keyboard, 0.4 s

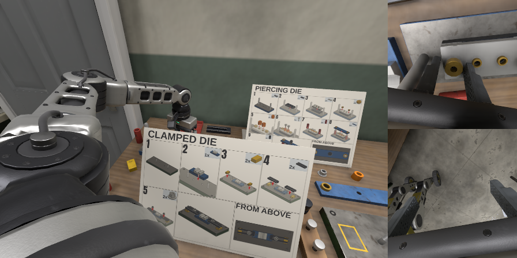R 494 155 -286, 0 100 0, 62 0 -79, 110. L -46 454 550, 1 100 0, -84 0 55, 36. Base. Head 52 36. Camera 524, 0 58 81, 100 0 0

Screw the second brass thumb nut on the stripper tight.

L> q38 z4
